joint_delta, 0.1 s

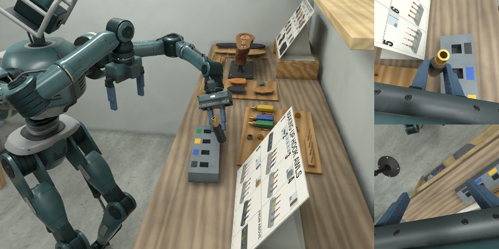R joints 104 11 -71 86 -77 112 -100, 416 2 1114, 0 0 -100, 0 100 0, 110. L joints 93 51 -96 82 108 -50 127, 612 222 965, 41 -48 -77, -91 -29 -31, 28. Torso joints 354. Base. Camera 1125 -706 1565, -50 72 -48, 83 56 -2

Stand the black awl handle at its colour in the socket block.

R500499500500500500501500 L491450495492558533624488
